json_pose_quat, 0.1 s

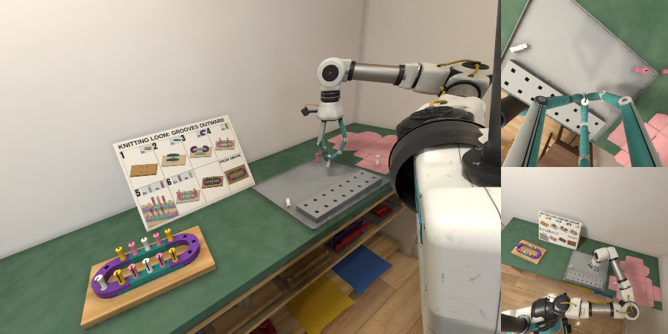R 323 -498 904, 0 -1 -100, -36 -93 1, 7, tips 0 -9 199, 9 5 199, -9 5 199. Base. Camera 159 288 1271, 48 -76 -44, -87 -49 -11
{"arm": {"position": [0.323, -0.498, 0.904], "rotation": [0.005, 0.984, -0.181, -0.001], "gripper": 0.007, "thumb": [0.000, -0.009, 0.199], "index": [0.009, 0.005, 0.199], "middle": [-0.009, 0.005, 0.199]}, "base": [0.000, 0.000, 0.000]}

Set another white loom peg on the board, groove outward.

{"arm": {"position": [0.365, -0.429, 0.908], "rotation": [0.005, 0.985, -0.172, 0.000], "gripper": 0.000, "thumb": [0.000, -0.001, 0.196], "index": [-0.002, -0.001, 0.195], "middle": [0.002, -0.001, 0.195]}}
